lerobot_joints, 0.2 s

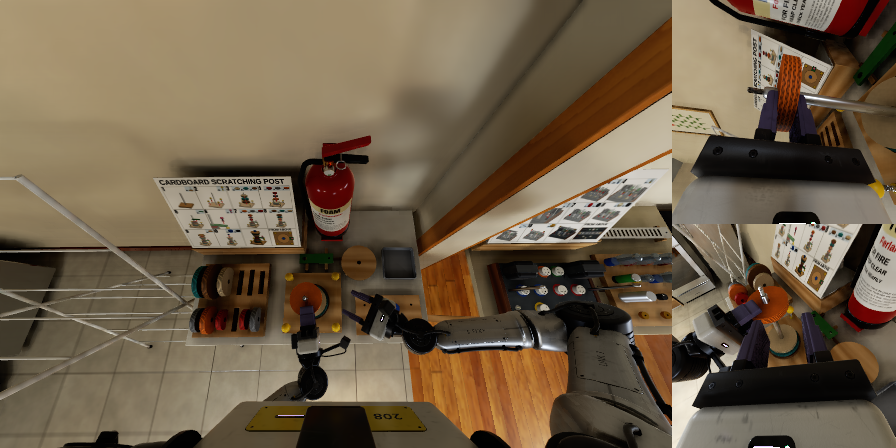R joints 33 51 -105 133 -56 -31 86, 233 -43 282, 42 86 -28, 90 -44 0, 42. L joints -27 19 -54 107 -109 -67 15, 216 84 212, 99 12 1, 1 0 -100, 17. Torso joints 538. Base. Head 0 69. Camera 216 0 913, 36 0 -93, 0 -100 0
{"right_j1.pos": 33.3, "right_j2.pos": 50.6, "right_j3.pos": -104.8, "right_j4.pos": 132.7, "right_j5.pos": -56.0, "right_j6.pos": -30.9, "right_j7.pos": 85.9, "right_grip.pos": 45, "left_j1.pos": -27.4, "left_j2.pos": 18.6, "left_j3.pos": -54.3, "left_j4.pos": 106.7, "left_j5.pos": -108.8, "left_j6.pos": -66.5, "left_j7.pos": 15.1, "left_grip.pos": 19, "t1.pos": 537.7, "forward.pos": 0.0, "left.pos": 0.0, "turn_left.pos": 0.0, "pan.pos": 0.1, "tilt.pos": 68.8}

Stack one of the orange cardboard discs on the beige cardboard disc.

{"right_j1.pos": 33.3, "right_j2.pos": 50.7, "right_j3.pos": -104.8, "right_j4.pos": 132.7, "right_j5.pos": -56.0, "right_j6.pos": -30.9, "right_j7.pos": 86.0, "right_grip.pos": 45, "left_j1.pos": -26.3, "left_j2.pos": 17.9, "left_j3.pos": -54.5, "left_j4.pos": 102.9, "left_j5.pos": -109.4, "left_j6.pos": -67.2, "left_j7.pos": 17.8, "left_grip.pos": 12, "t1.pos": 537.7, "forward.pos": 0.0, "left.pos": 0.0, "turn_left.pos": 0.0, "pan.pos": 0.1, "tilt.pos": 68.8}
